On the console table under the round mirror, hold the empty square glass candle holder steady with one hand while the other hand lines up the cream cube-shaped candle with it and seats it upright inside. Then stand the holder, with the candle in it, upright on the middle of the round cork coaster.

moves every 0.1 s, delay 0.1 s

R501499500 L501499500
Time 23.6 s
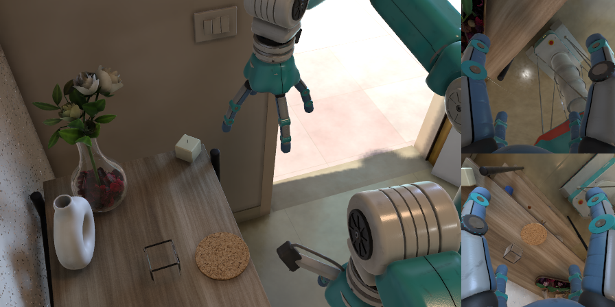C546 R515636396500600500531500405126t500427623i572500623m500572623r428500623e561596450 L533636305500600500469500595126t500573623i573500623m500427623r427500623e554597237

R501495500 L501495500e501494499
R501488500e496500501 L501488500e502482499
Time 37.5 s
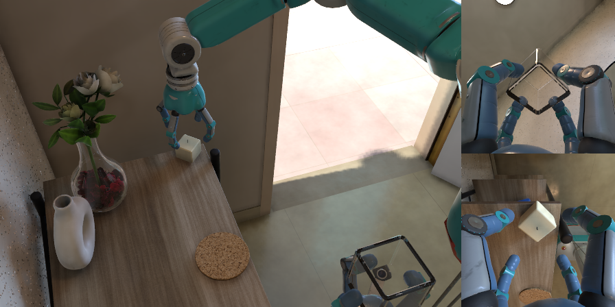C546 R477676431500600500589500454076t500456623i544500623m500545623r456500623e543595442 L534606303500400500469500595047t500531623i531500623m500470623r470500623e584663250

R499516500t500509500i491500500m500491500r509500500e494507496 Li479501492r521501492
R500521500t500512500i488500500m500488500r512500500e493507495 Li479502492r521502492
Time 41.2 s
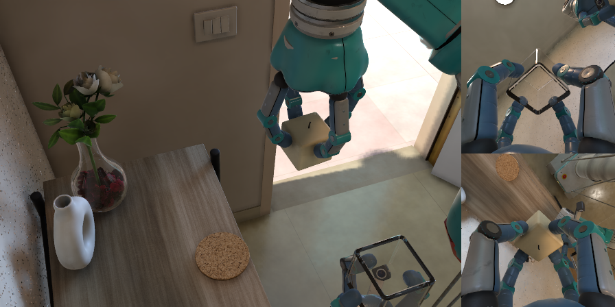C546 R520585335500600500537500407038t500475623i526500622m500526623r475500623e527556403 L534606303500400500469500595047t500531623i531500623m500470623r470500623e584663250

R525482448499502500500e502482450 Li479503492r521503492
R524491450e503487452 Li479503492r521503492
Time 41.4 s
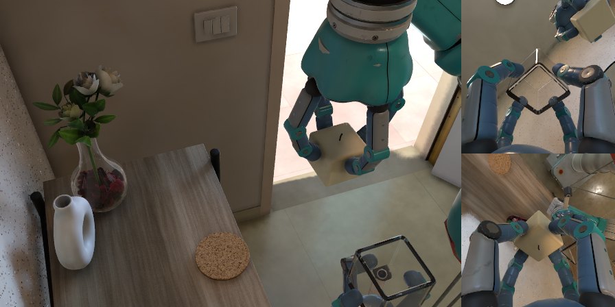C546 R525580324500600500535500406038t500475623i526500622m500526623r475500623e528551392 L534606303500400500469500595047t500531623i531500623m500470623r470500623e584663250

R522498455e504491457 L501498500i479503492r521503492
R516507469 Li479503492r521503492
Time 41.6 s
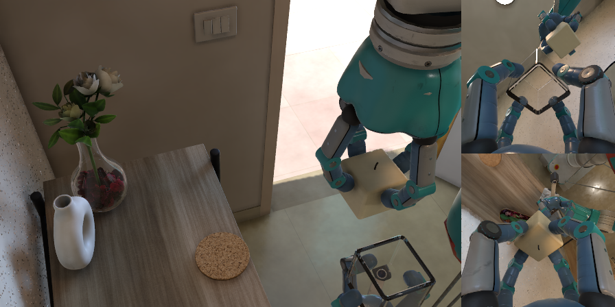C546 R530578313500600500534500406038t500475623i526500622m500526623r475500623e528548382 L534606303500400500469500595047t500531623i531500623m500470623r470500623e584663250

R509513483 Li479503492r521503492
R504513494 Li479503492r521503492
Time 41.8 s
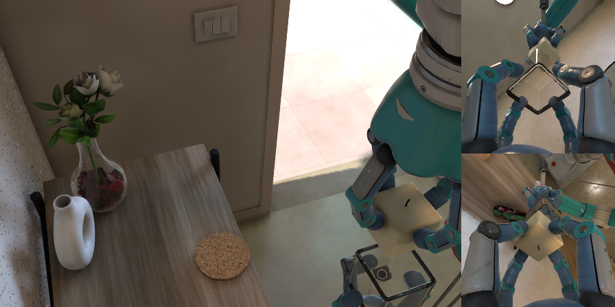C546 R534579305500600500534500406038t500475623i526500622m500526623r475500623e529547375 L534606303500400500469500595047t500531623i531500623m500470623r470500623e584663250

R502509499 Li479503492m500520493r521503492
Li479503492r521503492
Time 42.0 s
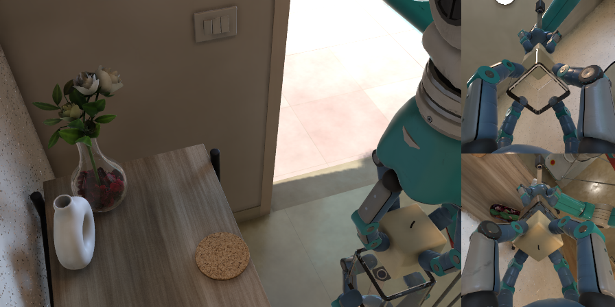C546 R534583304500600500534500406038t500475623i526500622m500526623r475500623e528548373 L534606303500400500469500595047t500531623i531500623m500470623r470500623e584663250

R501499501 Li479503492r521503492
Li479503492r521503492
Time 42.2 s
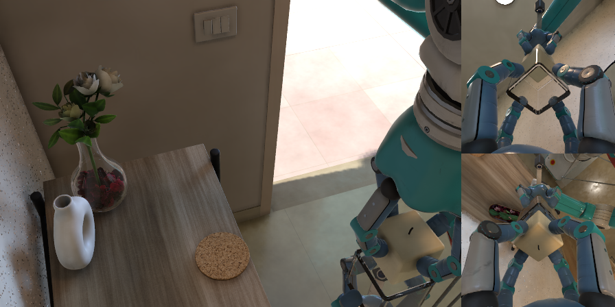C546 R534584303500600500534500406038t500475623i526500622m500526623r475500623e527549374 L534606303500400500469500595047t500531623i531500623m500470623r470500623e584663250

Li479503492r521503492
Li479503492r521503492
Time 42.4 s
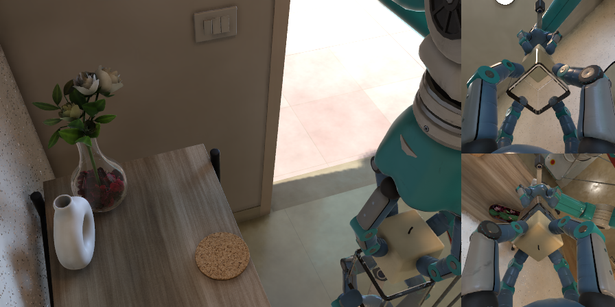C546 R534584304500600499534499406038t500475623i526500622m500526623r475500623e527549374 L534606303500400500469500595047t500531623i531500623m500470623r470500623e584663250

R501500500t500507497i491499497m501490497r509499497 Li479503492r521503492
R501503499i491499497m501490497r509499497 Li479503492r521503492
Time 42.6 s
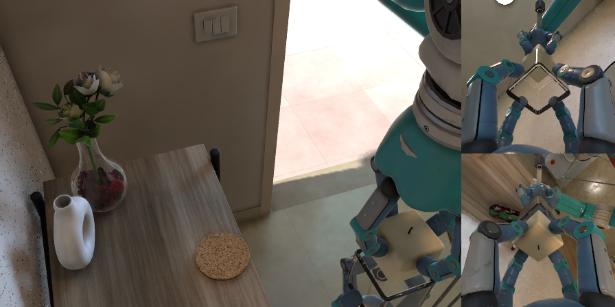C546 R534584304500600499534499406038t500475623i526500622m500526623r475500623e527549374 L534606303500400500469500595047t500531623i531500623m500470623r470500623e584663250

R501504499i491499497m501490496r509499497 Li479503492r521503492
R501504500i491499497m501489496r509499497 Li479503492r521503492
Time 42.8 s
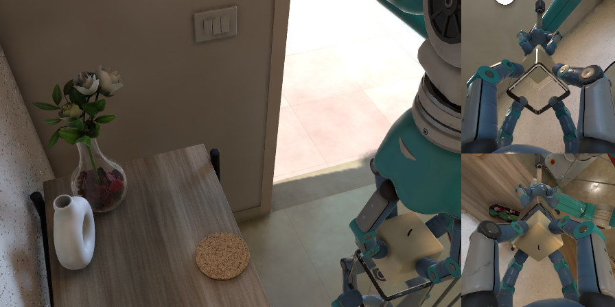C546 R534585303500600499534499406038t500475622i526500622m500526623r475500623e527549374 L534606303500400500469500595047t500531623i531500623m500470623r470500623e584663250

R501503501i491499497m501489496r509499497 Li479503492r521503492
R501503501i491499497m501490496r509499497 Li479503492r521503492
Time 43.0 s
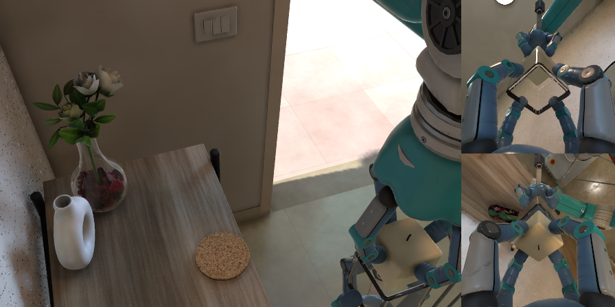C546 R534586303500600499534499406038t500475622i526500622m500526623r475500623e527550374 L534606303500400500469500595047t500531623i531500623m500470623r470500623e584663250

R501503500i491499497m501490496r509499497 Li479503492r521503492
R501503500i491499497m501490496r509499497 Li479503492r521503492
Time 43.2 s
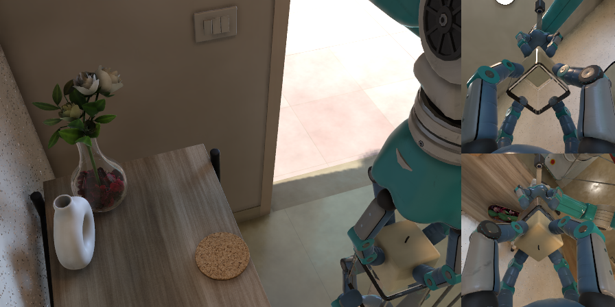C546 R534587303500600499534499406038t500475622i526500622m500526623r475500623e526550374 L534606303500400500469500595047t500531623i531500623m500470623r470500623e584663250

R501503500i491499497m501490497r509499497 Li479503492r521503492
R501504500i491498497m501490497r509498497 Li479503492r521503492
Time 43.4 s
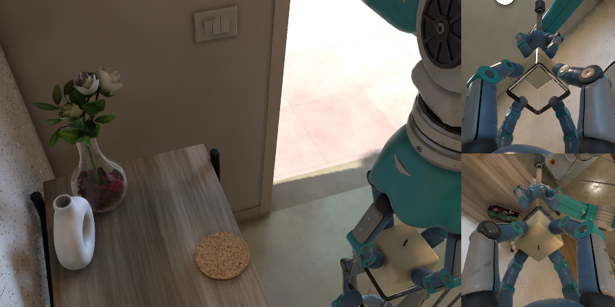C546 R534588303500600500534499406038t500475622i526500622m500526622r475500623e526550374 L534606303500400500469500595047t500531623i531500623m500470623r470500623e584663250

R501504500i491498497m501490497r509498497 Li479503492r521503492
R501503501i491498497m501489496r509498497 Li479503492r521503492
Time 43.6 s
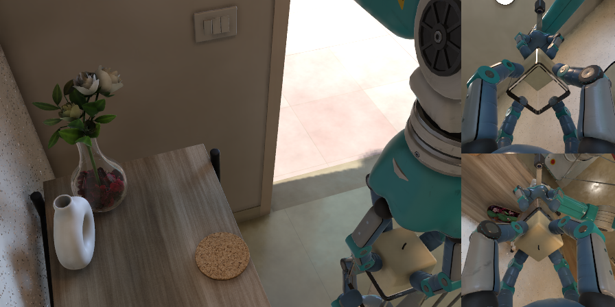C546 R534589303500600499534499406038t500475622i526500622m500526623r475500623e526551374 L534606303500400500469500595047t500531623i531500623m500470623r470500623e584663250

R501503501i491498497m501489496r509498497 Li479503492r521503492
R501503501i491498497m501489496r509498497 Li479503492r521503492
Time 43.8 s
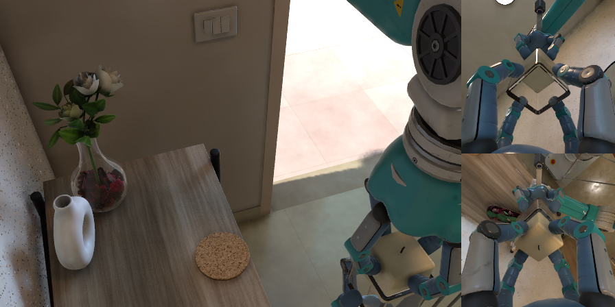C546 R534591303500600499534499406038t500475622i526500622m500526623r475500623e525551374 L534606303500400500469500595047t500531623i531500623m500470623r470500623e584663250

R501504500i491498497m501489497r509498497 Li479503491r521503491
R501504500i491498497m501490497r509498497 Li479503491r521503491
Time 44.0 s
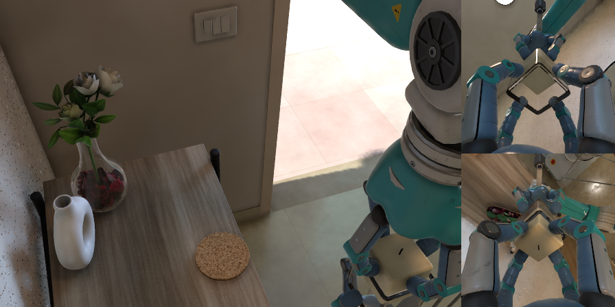C546 R534592303500600500534499406038t500475622i526500622m500526622r475500623e525552374 L534606303500400500469500595047t500531623i531500623m500470623r470500623e584663250

R501498500i491498497m501490497r509498497 L501499500i479503492r521503492
Ri491498497m501490496r509498497 Li479503492r521503492
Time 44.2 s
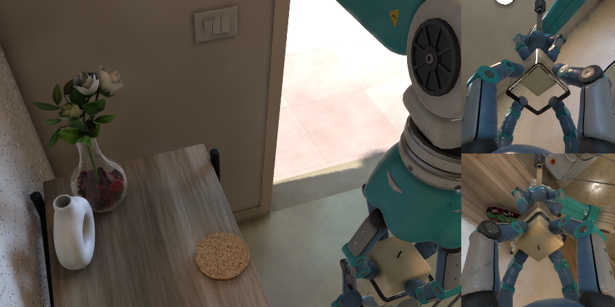C546 R534593303500600499534499406038t500475622i526500622m500526623r475500622e525552375 L534606303500400500469500595047t500531623i531500623m500470623r470500623e584663250

Ri491498497m501489496r509498497 Li479503492r521503492
Ri491498497m501489496r509498497 Li479503492r521503492
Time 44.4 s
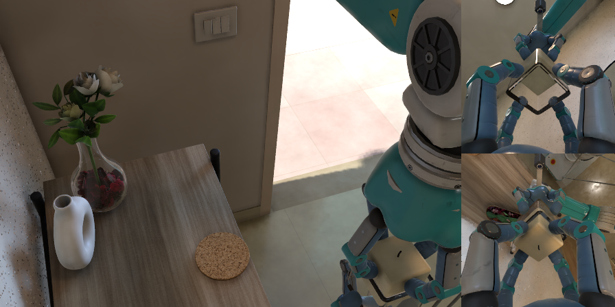C546 R534592303500600499534499406038t500475622i526500622m500526623r475500623e525552374 L534606303500400500469500595047t500531623i531500623m500470623r470500623e584663250

Ri491498497m501490497r509498497 Li479503492r521503492
Ri491498497m501490497r509498497 Li479503492r521503492
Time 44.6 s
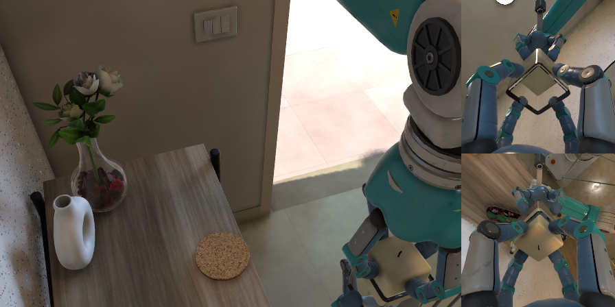C546 R534592303500600499534499406038t500475622i526500622m500526623r475500623e525552374 L534606303500400500469500595047t500531623i531500623m500470623r470500623e584663250

Ri492498497m501491497r508498497 Li479503492r521503492
Rt500503499i496499499m500496499r504499499 Li479503492m500519493r521503492
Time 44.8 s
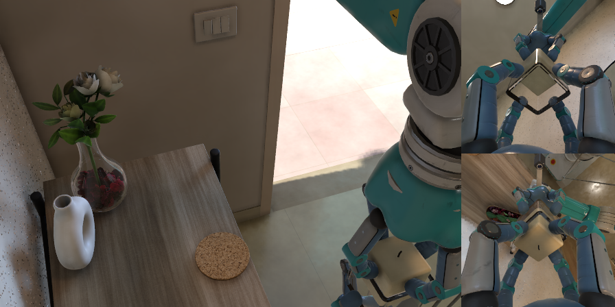C546 R534592303500600499534499406038t500475622i526500622m500526623r475500623e525552374 L534606303500400500469500595047t500531623i531500623m500470623r470500623e584663250

Rt500499500i501500500m500501500r499500500 Li479503492r521503492
Rt500498500i502500500m500502500r498500500 Li479503492r521503492
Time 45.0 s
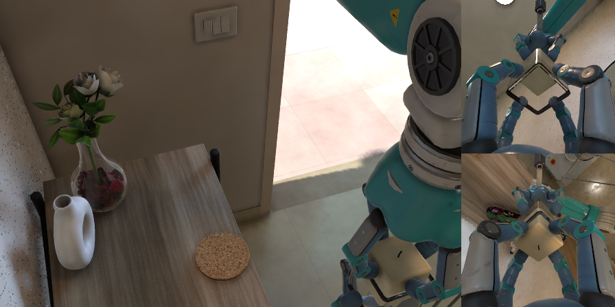C546 R534592303500600499534499406038t500475622i526500622m500526623r475500623e525552374 L534606303500400500469500595047t500531623i531500623m500470623r470500623e584663250

Rt500497500i503500500m500503500r497500500 Li479503492r521503492
Li479503492r521503492
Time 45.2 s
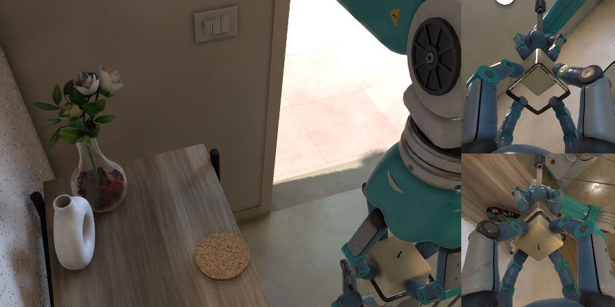C546 R534592303500600499534499406041t500474623i527500623m500528623r473500623e525552374 L534606303500400500469500595047t500531623i531500623m500470623r470500623e584663250

Li479503492r521503492
Rt500498500i501500500r498500500 Li479503492r521503492
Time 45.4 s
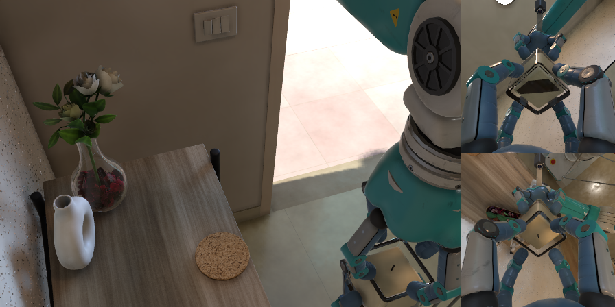C546 R534592303500600499534499406044t500472623i528500623m500529623r472500623e525552374 L534606303500400500469500595047t500531623i531500623m500470623r470500623e584663250

Rt500497500i502500500m500501500r497500500 Li479503492r521503492
Rt500489500i510500500m500510500r489500500 Li479504492r521503492
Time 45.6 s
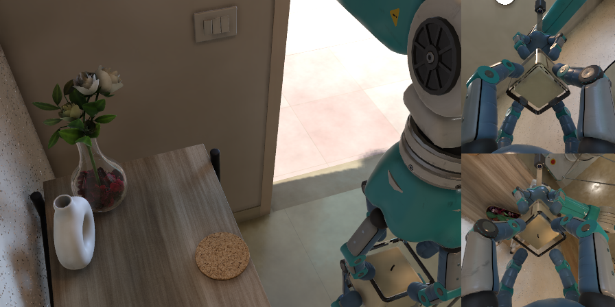C546 R534592303500600499534499406045t500472623i529500623m500530623r471500623e525552374 L534606303500400500469500595047t500531623i531500623m500470623r470500623e584663250

R501497501t500489500i511500500m500511500r489500500 Li479504492r521504492
R501500501 Li479504492r521504492
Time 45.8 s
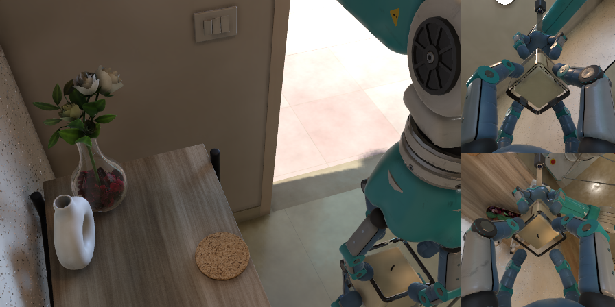C546 R534592303500600499534499406050t500468623i531500623m500531623r468500623e525552374 L534606303500400500469500595047t500531623i531500623m500470623r470500623e584663250

R501504500t500501500i499500500m500498500r502500500 L501497501i479504492r521504492
R501509499t500511500i488500500m500488500r512500500 Li479504492r521504492
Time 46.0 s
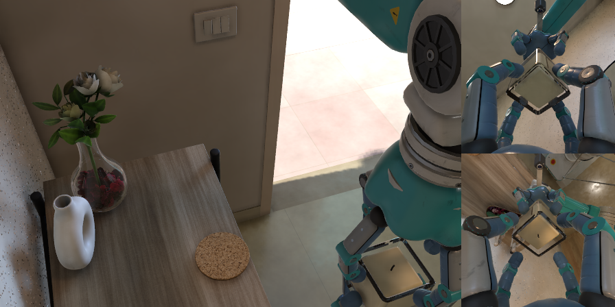C546 R534592303500600499534499406065t500461623i538500623m500539623r461500623e525552375 L534606303500400500469500595047t500531623i531500623m500470623r470500623e584663250

R501511499i489500500m500488500r512500500 Li479504492r521504492
R501508500t500511500i489500500m500489500r511500500 Li479504492r521504492
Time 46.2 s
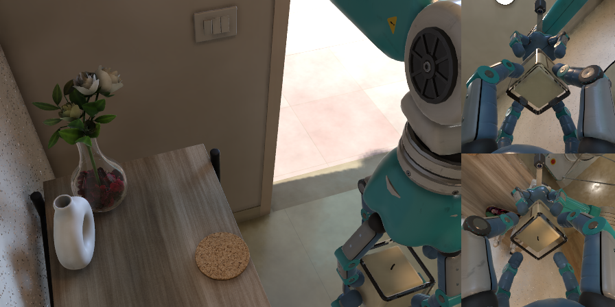C546 R534594303500600499534499406058t500464623i536500623m500536623r464500623e524553374 L534606303500400500469500595047t500531623i531500623m500470623r470500623e584663250

Rt500501500i497500499m500496499r503500499 Li479504492r521504492
Rt500506498i489500496m500488496r511500496 Li479504492r521504492
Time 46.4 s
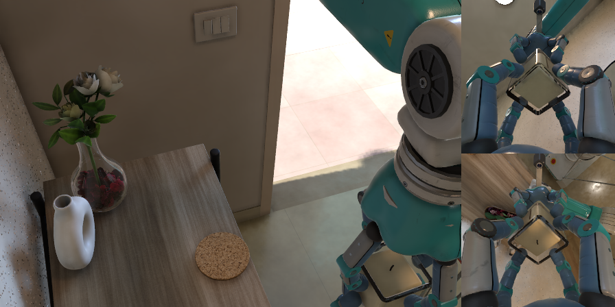C546 R534596303500600499534499406050t500469623i532500623m500532624r469500624e524554374 L534607303500400500469500595047t500531623i531500623m500470623r470500623e584663251

Rt500511495i482500493m500481492r518500492 Li479504492r521504492
Rt500512495i481500493m500481492r519500493 Li479504492r521504492
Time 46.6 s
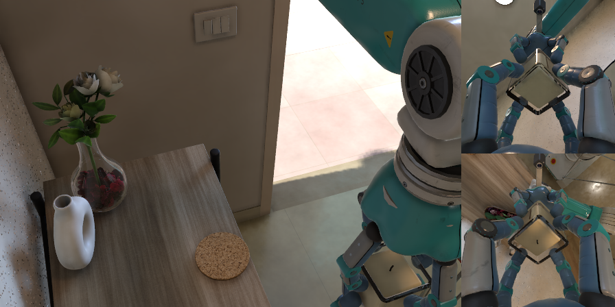C546 R534596303500600499534499406049t500469623i531500623m500531623r469500623e524554375 L534607303500400500469500595047t500531623i531500623m500470623r470500623e584663251

L501496500i479504492r521504492
Rm500482493 Lt500486495i481503493m500517494r519503493
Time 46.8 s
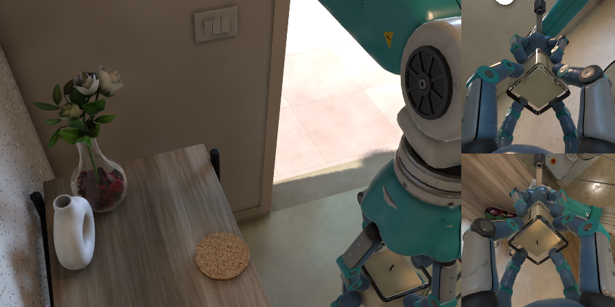C546 R534596303500600499534499406048t500469622i531500622m500530623r470500622e524554374 L534606303500400500469500595047t500531623i531500623m500470623r470500623e584663251

Lt500493498i491502497m500508498r509502497
L501497500t500501500i501500500m500499500r499500500
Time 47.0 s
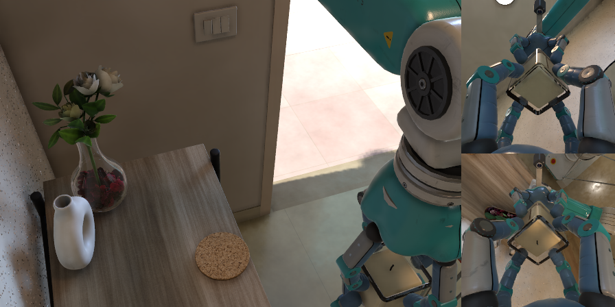C546 R534596303500600499534499406048t500469622i531500622m500530622r470500622e524554374 L534606303500400500469500595047t500531623i531500623m500470623r470500623e584663251

R501499501 L501498500t500502500i502500500m500498500r498500500
R501498501 L501499500t500503500i503500500m500497500r497500500
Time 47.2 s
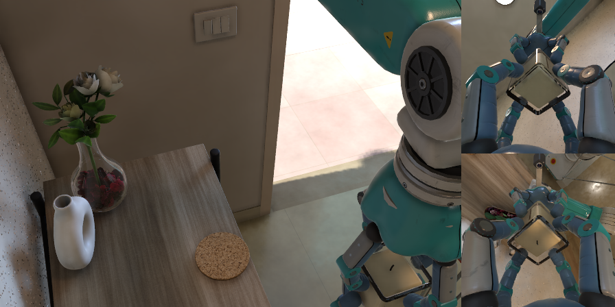C546 R534596303500600499534499406048t500469622i531500622m500530622r470500622e524554374 L534606303500400500469500595049t500531623i531500623m500469623r469500623e584663250

R501490501 Lt500503500i503500500m500496500r497500500
R500480501 Lt500509500i509500500m500491500r491500500
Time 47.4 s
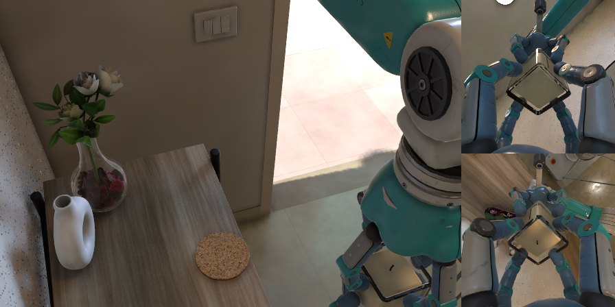C546 R534597303500600499534499406048t500469622i531500622m500530622r470500622e523554375 L534607303500400500469500595052t500533624i533500623m500468623r467500623e584663251

R495474510 Lt500516499i515500500m500485500r485500500
R486472524 Lt500513499
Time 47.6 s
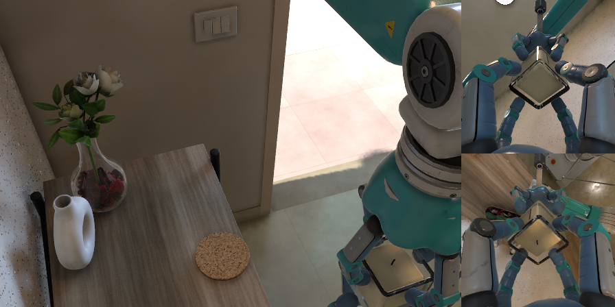C546 R534593303501600499534499406048t500469622i531500622m500530622r470500622e524553374 L534607303500400500469500595058t500536624i535500623m500465623r465500623e584663251

R477480538e502499535 Lt500508500i509500500r491500500
R472493547e500506544 Lt500502500
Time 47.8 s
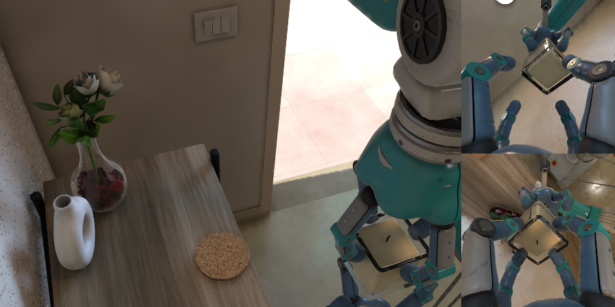C546 R531588308500600499534499406048t500469622i531500622m500530622r470500622e525552379 L534607303500400500469500595078t500547623i545500623m500456623r456500623e584663250

R471509548e498514546 Lm500498500
R473521545e498519544
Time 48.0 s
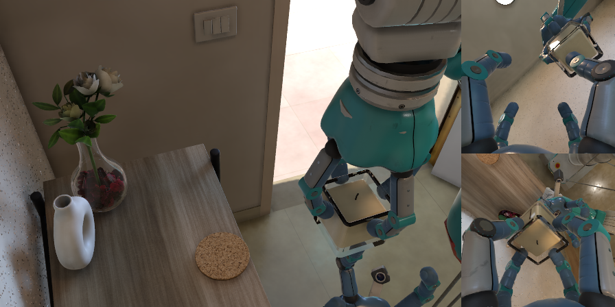C546 R525586318500600499534499406048t500469622i531500622m500530622r470500622e525553388 L534607303500400500469500595083t500549623i548500623m500453623r452500623e584663250

R476532538e499522539
R480540533
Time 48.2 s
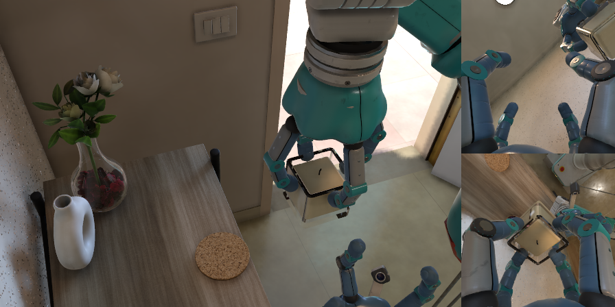C546 R519591328500600499534499406048t500469622i531500622m500530622r470500622e525557398 L534607303500400500469500595083t500549623i548500623m500452623r452500623e584663250

R483545529
R484547527
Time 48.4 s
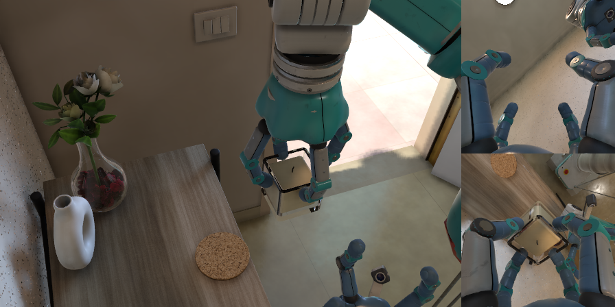C546 R514600335500600499534499406048t500469622i531500622m500530622r470500622e525563405 L534607303500400500469500595084t500549623i548500623m500452623r452500623e584663250

R484549526
R484549525e504521523
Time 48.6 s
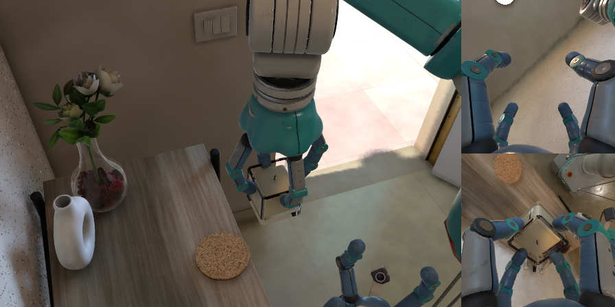C546 R511611341500600499534499406048t500469622i531500622m500530622r470500622e525568412 L534607303500400500469500595084t500549623i548500623m500452623r452500623e584663250

R485549525e505519521
R486549524e505520519
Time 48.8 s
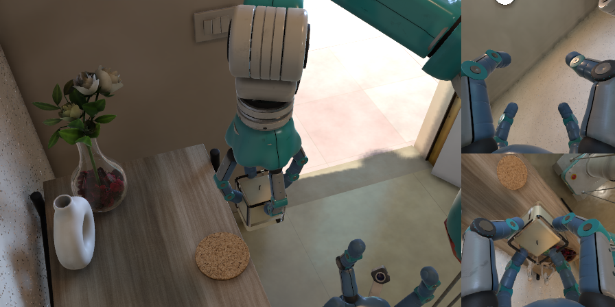C546 R507622346501600499534499406048t500469622i531500622m500530622r470500622e526573417 L534607303500400500469500595084t500549623i548500623m500452623r452500623e584663250

R486549524e504520516
R486549524
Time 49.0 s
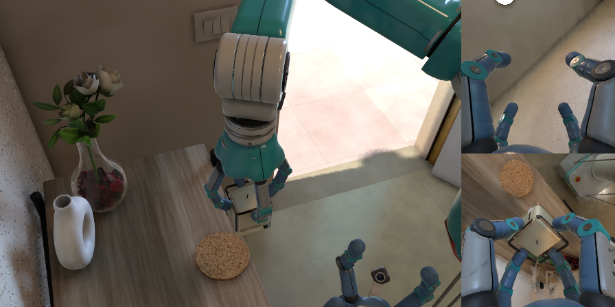C546 R504633352501600499534499406048t500469622i531500622m500530622r470500622e527578421 L534607303500400500469500595084t500549623i548500623m500452623r452500623e584663250

R486550523
R487552522
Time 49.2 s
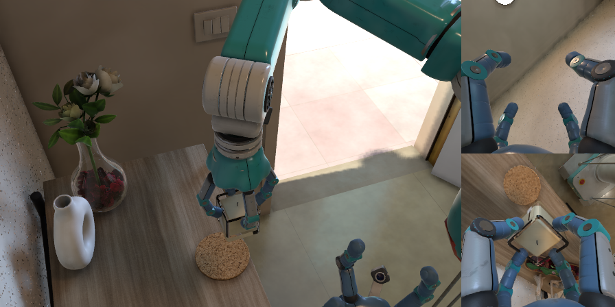C546 R501644357501600499534499406048t500469622i531500622m500530622r470500622e527582424 L534607303500400500469500595084t500549623i548500623m500452623r452500623e584662251

R489551518
R493551514
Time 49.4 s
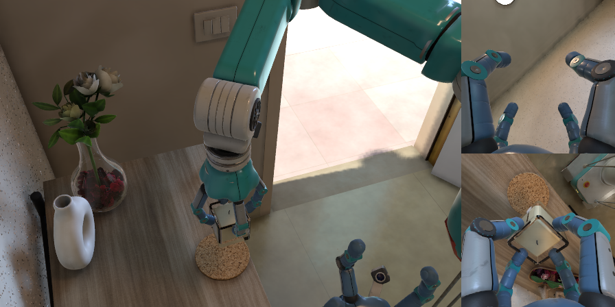C546 R498656362501600499534499406048t500469622i531500622m500530622r470500622e528587426 L534607303500400500469500595084t500549623i548500623m500452623r452500623e584663251

R497543509e497517499
R499532504
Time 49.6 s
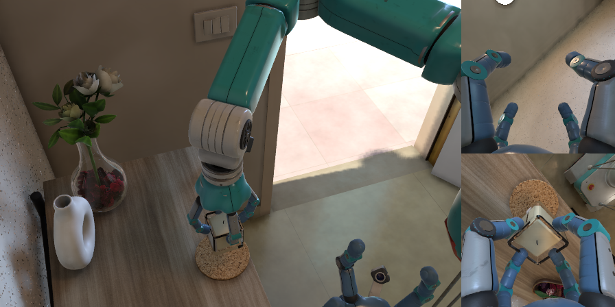C546 R496668365501600499534499406048t500469622i531500622m500530622r470500622e527592427 L534607303500400500469500595084t500549623i548500623m500452623r452500623e584663251

R500516501
R501504500
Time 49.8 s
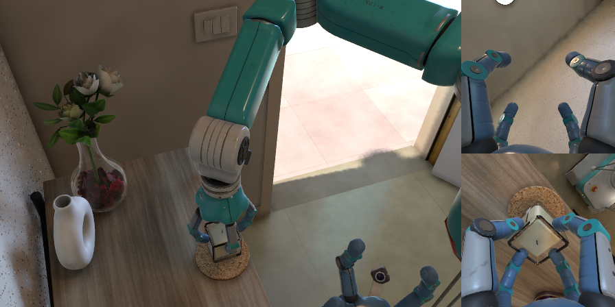C546 R495676366501600499534499406048t500469622i531500622m500530622r470500622e527595426 L534607303500400500469500595084t500549623i548500623m500452623r452500623e584662251

hold
hold
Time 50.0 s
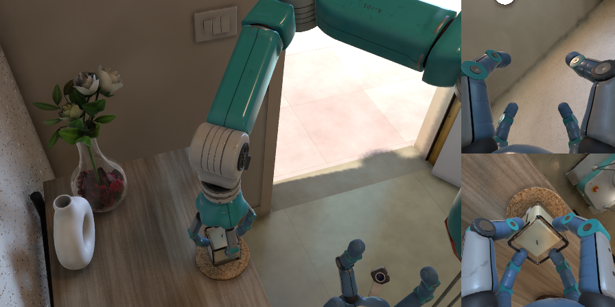C546 R495677366500600499534499406048t500469622i531500622m500530622r470500622e526596426 L534607303500400500469500595084t500549623i548500623m500452623r452500623e584662251

hold
R500499500
